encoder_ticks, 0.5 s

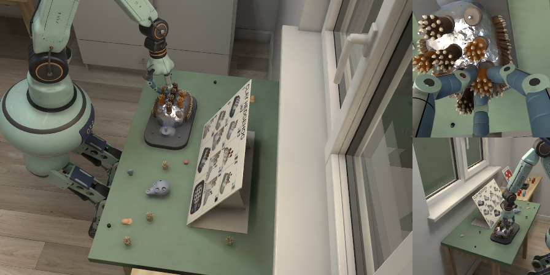R joints -25 9 134 -30 28 -81, 310 112 120, 11 -12 -99, -66 74 -17, 13, tips 0 -13 146, 14 8 146, -13 7 147. Torso joints 205. Base. Camera 583 -963 1210, -7 62 -78, 99 13 2
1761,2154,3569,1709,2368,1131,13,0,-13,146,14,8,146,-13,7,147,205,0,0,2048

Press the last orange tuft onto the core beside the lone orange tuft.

1779,2153,3569,1748,2355,1081,0,0,-3,141,-4,0,135,5,-2,136,205,0,0,2048
